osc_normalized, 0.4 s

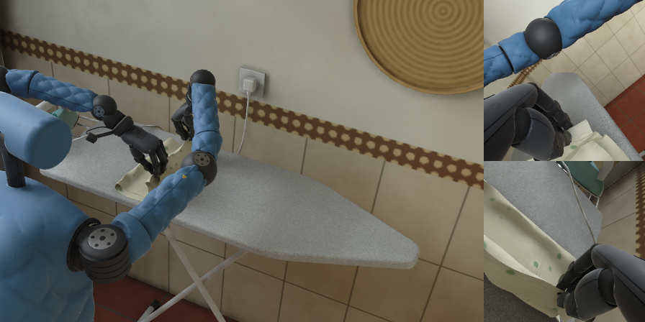R 712 -139 959, 15 -29 -95, 14 95 -27, 0, tips 15 45 122, 24 57 124, 6 64 124, -13 56 121. L 497 -137 962, 9 -27 -96, -1 96 -27, 0, tips 16 -47 120, 25 -59 125, 6 -60 126, -13 -51 121. Camera -645 -861 1930, 77 31 -56, 42 -91 7

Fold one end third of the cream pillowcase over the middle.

[-0.002, 0.028, -0.008, -0.017, -0.004, 0.000, 1.00, 0.000, 0.000, 0.000, 0.000, 0.000, 0.000, 0.000, 0.000, 0.000, 0.000, 0.000, 0.000, -0.005, 0.036, -0.009, -0.003, -0.010, 0.013, 1.00, 0.000, 0.000, 0.000, 0.000, 0.000, 0.000, 0.000, 0.000, 0.000, 0.000, 0.000, 0.000]
